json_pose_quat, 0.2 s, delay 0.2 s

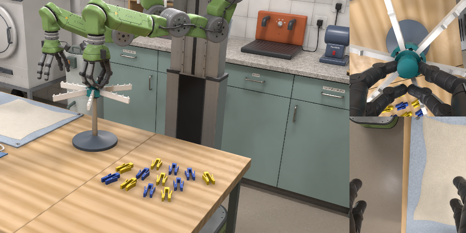R 346 -473 164, 0 0 -100, 100 7 0, 126, tips 18 -74 147, 18 74 147, -18 74 147, -18 -74 147. L 534 -100 235, 1 0 -100, -95 31 -1, 23, tips 18 19 146, 18 -20 146, -18 -7 143, -18 7 143. Base. Camera 1740 827 741, -83 -42 -38, -47 88 5
{"right": {"position": [0.346, -0.473, 0.164], "rotation": [0.002, -0.682, -0.732, -0.001], "gripper": 0.126, "thumb": [0.018, -0.074, 0.147], "index": [0.018, 0.074, 0.147], "middle": [-0.018, 0.074, 0.147], "ring": [-0.018, -0.074, 0.147]}, "left": {"position": [0.534, -0.100, 0.235], "rotation": [0.001, -0.586, 0.810, -0.003], "gripper": 0.023, "thumb": [0.018, 0.019, 0.146], "index": [0.018, -0.020, 0.146], "middle": [-0.018, -0.007, 0.143], "ring": [-0.018, 0.007, 0.143]}, "base": [0.000, 0.000, 0.000]}

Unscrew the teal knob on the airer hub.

{"left": {"position": [0.518, -0.102, 0.234], "rotation": [-0.003, -0.892, 0.452, -0.001], "gripper": 0.007, "thumb": [0.019, 0.010, 0.143], "index": [0.018, -0.007, 0.142], "middle": [-0.018, -0.008, 0.143], "ring": [-0.018, 0.007, 0.142]}}
